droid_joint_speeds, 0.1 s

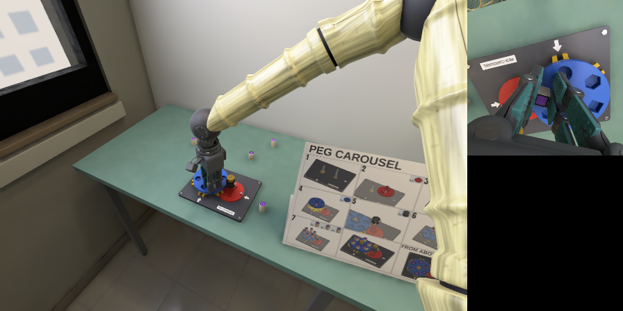R joints 126 14 47 112 118 52 134, 636 39 64, 0 -1 -100, 87 50 -1, 18. Torso joints 574. Base. Head -3 41. Camera 135 -5 612, 76 -4 -65, -5 -100 0

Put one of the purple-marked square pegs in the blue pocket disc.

[0.00, 0.00, 0.00, 0.00, 0.00, 0.00, 0.00, 0.91, 0.000, 0.000, 0.000, 0.00, 0.00, 0.00]
